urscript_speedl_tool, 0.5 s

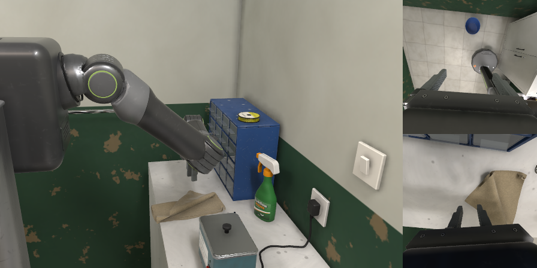R -21 599 1190, 0 100 -1, 42 -1 -91, 34. L -818 205 902, 0 100 0, 98 0 22, 110. Camera 1576, 1 34 94, 100 -3 0

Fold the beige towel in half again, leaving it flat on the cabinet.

speedl(in_tool([-0.005, -0.009, 0.090, -0.03, 0.00, 0.06]), a=5) # right
rq_move(177) # right
speedl(in_tool([0.001, 0.000, 0.000, 0.00, 0.00, 0.00]), a=5) # left
rq_move(0) # left
